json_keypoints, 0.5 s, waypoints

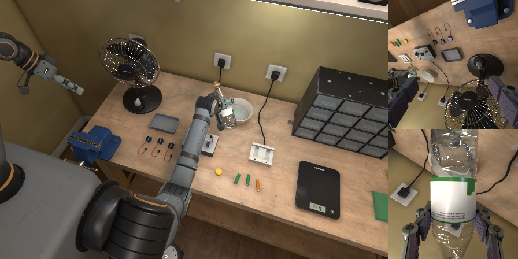R 699 -233 187, 73 -15 -67, -24 86 -46, 58. L 451 262 347, 25 -47 -85, 35 86 -37, 106. Camera 14 -331 971, 54 18 -82, 32 -95 0
{"right": {"points": [611.0, -215.2, 267.0, 707.9, -266.7, 204.8, 689.2, -199.7, 169.2]}, "left": {"points": [421.3, 317.6, 448.3, 473.4, 315.8, 323.2, 429.2, 207.4, 369.9]}}

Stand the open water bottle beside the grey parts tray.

{"right": {"points": [594.3, -183.2, 246.4, 701.4, -170.6, 183.3, 666.6, -111.3, 174.2]}, "left": {"points": [487.7, 225.1, 308.0, 575.6, 161.0, 227.2, 481.0, 93.6, 275.9]}}
